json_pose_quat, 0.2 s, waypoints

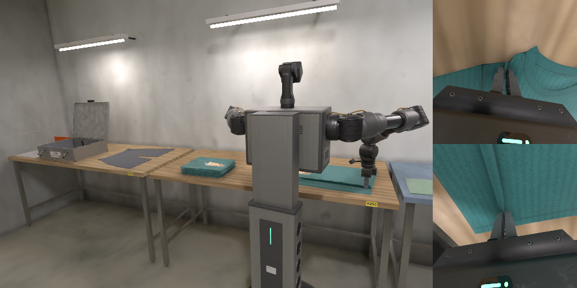R 464 -314 14, 1 0 -100, 100 -2 1, 4. L 477 292 14, 1 0 -100, 100 -2 1, 8. Base. Camera -1199 -413 646, 82 53 -23, 54 -84 -6
{"right": {"position": [0.464, -0.314, 0.014], "rotation": [0.001, 0.714, 0.700, 0.004], "gripper": 0.004}, "left": {"position": [0.477, 0.292, 0.014], "rotation": [0.001, 0.715, 0.699, 0.003], "gripper": 0.008}, "base": [0.000, 0.000, 0.000]}

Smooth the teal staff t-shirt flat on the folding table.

{"right": {"position": [0.466, -0.315, 0.018], "rotation": [0.001, 0.717, 0.697, -0.002], "gripper": 0.000}, "left": {"position": [0.480, 0.294, 0.019], "rotation": [0.001, 0.715, 0.699, -0.003]}, "base": [0.000, 0.000, -0.001]}
